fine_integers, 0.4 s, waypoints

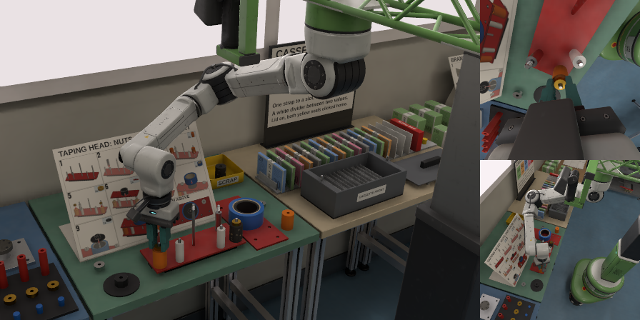R 517 346 83, 0 0 -100, -80 -61 0, 23. Base. Camera -572 830 931, 74 -49 -46, -54 -84 4
51730,34608,8284,28147,-13946,-30,2288,0,0,0

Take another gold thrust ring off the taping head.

51730,34602,8268,28150,-13947,-30,3812,1,2,4
